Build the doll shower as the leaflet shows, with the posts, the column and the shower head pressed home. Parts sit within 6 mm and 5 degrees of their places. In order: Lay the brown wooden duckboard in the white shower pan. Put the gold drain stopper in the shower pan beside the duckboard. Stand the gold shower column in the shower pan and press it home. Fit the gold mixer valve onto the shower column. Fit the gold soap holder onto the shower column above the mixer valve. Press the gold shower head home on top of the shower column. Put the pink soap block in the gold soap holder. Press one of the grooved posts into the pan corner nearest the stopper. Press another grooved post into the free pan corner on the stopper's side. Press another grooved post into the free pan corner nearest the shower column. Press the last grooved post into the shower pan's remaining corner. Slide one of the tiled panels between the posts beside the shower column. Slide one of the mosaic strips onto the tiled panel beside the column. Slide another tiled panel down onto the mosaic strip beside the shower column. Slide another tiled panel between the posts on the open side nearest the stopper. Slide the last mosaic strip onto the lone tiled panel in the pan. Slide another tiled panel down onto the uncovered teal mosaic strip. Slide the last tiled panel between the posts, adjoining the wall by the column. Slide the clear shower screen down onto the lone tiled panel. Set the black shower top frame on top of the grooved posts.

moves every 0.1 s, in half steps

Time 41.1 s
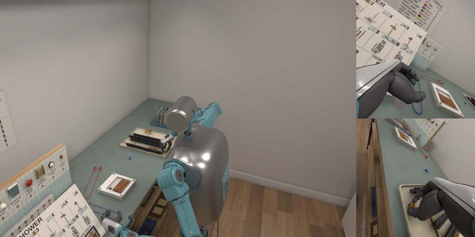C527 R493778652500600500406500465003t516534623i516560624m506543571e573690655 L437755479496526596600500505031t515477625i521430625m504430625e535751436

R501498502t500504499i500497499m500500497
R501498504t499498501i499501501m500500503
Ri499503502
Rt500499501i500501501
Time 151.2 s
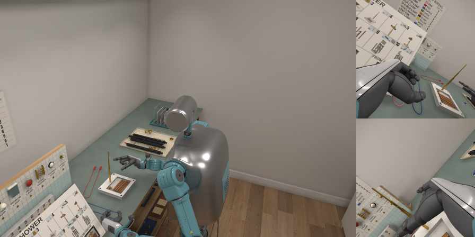C527 R425748567418499443443505582071t515488623i515604624m506543574e542765603 L437755479496526596600500505031t515477625i521430625m504430625e535751436

R505488517512490491500
R508484523515486488500
R512480530520482482500
R512476532524480479500
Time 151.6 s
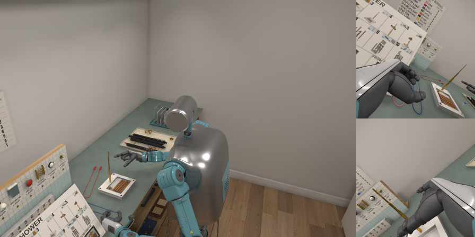C527 R427745572424513436436501577071t515488623i515604624m506543574e538758620 L437755479496526596600500505031t515477625i521430625m504430625e535751436

R513474534525478479500
R515474533525478479500
R515476533525478477500
R514476531525478479500t500501501i500501500
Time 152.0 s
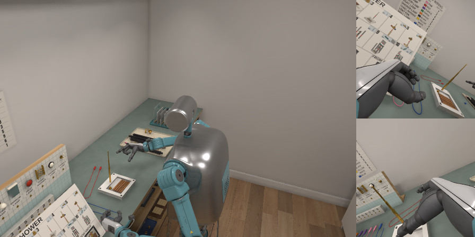C527 R431740579440539430423499564071t515488623i515604624m506543574e533741641 L437755479496526596600500505031t515477625i521430625m504430625e535751436

R513480528525476483500t500501500
R515484525526474487500
R518488522525472493500
R522490519524472496500t500502501i500499501
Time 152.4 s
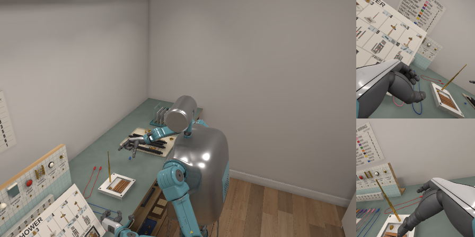C527 R435738584457556429412494548070t515489623i515605624m506543574e533724652 L437755479496526596600500505031t515477625i521430625m504430625e535751436

R522494515522470498500
R522494513523468500500t500503501i500497501
R521496515523468502500
R521496515523468500500t500502500i500499500
